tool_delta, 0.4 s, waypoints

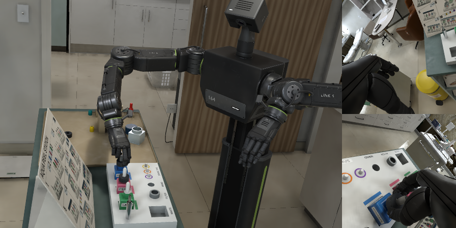R -91 734 1275, 0 100 0, 51 0 -86, 24, tips 14 24 104, 21 59 106, 5 62 105, -9 36 47, -18 35 43. L 290 547 1042, 0 100 0, 69 0 72, 81, tips 13 10 103, 18 -89 104, 3 -90 105, -11 -90 102, -24 -88 86. Base. Camera 836, 4 39 92, 99 -11 0

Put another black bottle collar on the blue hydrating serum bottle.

R500500503501500581485t501518494i498489497m501494499r500500500l500500500 L500500500 B500500500
